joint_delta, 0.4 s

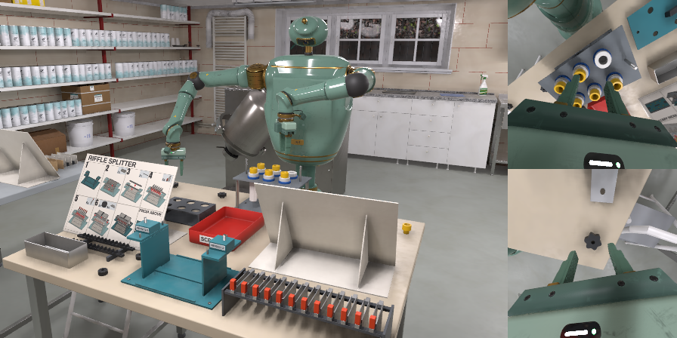R joints 74 86 -122 87 -101 47 -39, 256 -579 74, 0 0 -100, 46 -89 0, 56. L joints 94 11 -105 116 112 -90 84, 298 -4 256, 0 -1 -100, 74 67 -1, 46. Torso joints 509. Base. Camera 1939 570 663, -88 -38 -27, -40 92 1

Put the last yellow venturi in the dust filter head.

R499499499499501498501500 L500666489591479486434503 T501
